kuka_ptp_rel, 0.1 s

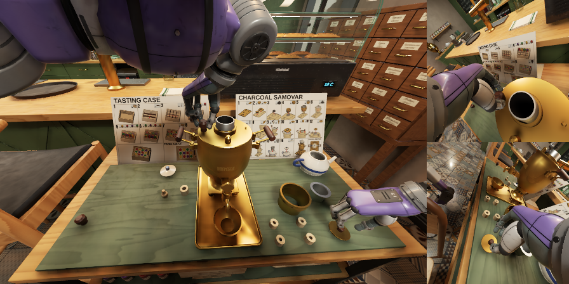R joints 132 111 -112 113 117 -63 -70, 316 -402 69, 0 0 -100, 46 89 0, 28, tips 15 26 124, 23 68 125, 6 68 126, -10 40 66. L joints 150 3 -100 83 86 -105 117, 536 -34 289, 0 0 -100, -72 -69 0, 20, tips 16 -29 124, 24 -64 126, 6 -65 126, -10 -40 62. Torso joints 345. Base. Head -8 37. Camera 195 -12 479, 79 -11 -60, -14 -99 0

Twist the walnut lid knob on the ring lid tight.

R: PTP_REL {A1 0.01, A2 0.04, A3 0.05, A4 0.03, A5 0.00, A6 -0.04, A7 0.02}
L: PTP_REL {A1 -0.20, A2 4.35, A3 0.90, A4 4.73, A5 -1.89, A6 6.34, A7 -10.20}
L: GRIP(5.1)
L: SET_thumb({thumb_x 0.3, thumb_y -1.7, thumb_z 0.2})
L: SET_ring({ring_x 0.0, ring_y -1.0, ring_z -0.6})
